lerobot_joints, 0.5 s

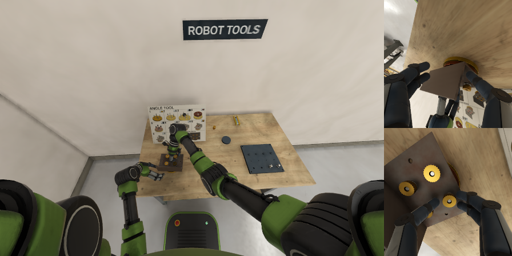R joints -32 31 59 35 -111 63, 500 114 71, 0 0 -100, 91 -41 0, 32, tips 0 -25 146, 12 24 147, -12 25 146. L joints 21 -23 121 20 -64 -148, 393 210 87, 17 -61 -77, 76 58 -29, 69, tips 0 44 145, 12 -42 146, -12 -42 146. Torso joints 707. Base. Head 0 52. Camera 109 1 887, 62 0 -78, 0 -100 0
{"right_j1.pos": -32.3, "right_j2.pos": 31.4, "right_j3.pos": 59.2, "right_j4.pos": 35.2, "right_j5.pos": -111.1, "right_j6.pos": 63.4, "right_grip.pos": 26, "right_thumb_x.pos": 0.0, "right_thumb_y.pos": -25.0, "right_thumb_z.pos": 145.7, "right_index_x.pos": 11.5, "right_index_y.pos": 24.0, "right_index_z.pos": 146.7, "right_middle_x.pos": -11.5, "right_middle_y.pos": 24.5, "right_middle_z.pos": 146.4, "left_j1.pos": 20.7, "left_j2.pos": -22.8, "left_j3.pos": 121.0, "left_j4.pos": 19.7, "left_j5.pos": -64.4, "left_j6.pos": -148.3, "left_grip.pos": 55, "left_thumb_x.pos": 0.0, "left_thumb_y.pos": 43.9, "left_thumb_z.pos": 145.4, "left_index_x.pos": 11.5, "left_index_y.pos": -42.3, "left_index_z.pos": 146.5, "left_middle_x.pos": -11.5, "left_middle_y.pos": -42.3, "left_middle_z.pos": 146.5, "t1.pos": 707.5, "forward.pos": 0.0, "left.pos": 0.0, "turn_left.pos": 0.0, "pan.pos": 0.0, "tilt.pos": 51.6}

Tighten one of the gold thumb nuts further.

{"right_j1.pos": -32.3, "right_j2.pos": 31.4, "right_j3.pos": 59.2, "right_j4.pos": 35.2, "right_j5.pos": -111.0, "right_j6.pos": 63.5, "right_grip.pos": 12, "right_thumb_x.pos": 0.0, "right_thumb_y.pos": -15.4, "right_thumb_z.pos": 145.3, "right_index_x.pos": 11.5, "right_index_y.pos": 19.3, "right_index_z.pos": 146.8, "right_middle_x.pos": -11.5, "right_middle_y.pos": 16.6, "right_middle_z.pos": 146.4, "left_j1.pos": 20.7, "left_j2.pos": -22.8, "left_j3.pos": 121.0, "left_j4.pos": 19.7, "left_j5.pos": -64.4, "left_j6.pos": -148.3, "left_grip.pos": 55, "left_thumb_x.pos": 0.0, "left_thumb_y.pos": 43.2, "left_thumb_z.pos": 145.5, "left_index_x.pos": 11.5, "left_index_y.pos": -42.7, "left_index_z.pos": 146.5, "left_middle_x.pos": -11.5, "left_middle_y.pos": -42.7, "left_middle_z.pos": 146.5, "t1.pos": 707.5, "forward.pos": -0.1, "left.pos": 0.1, "turn_left.pos": 0.0, "pan.pos": 0.0, "tilt.pos": 51.6}
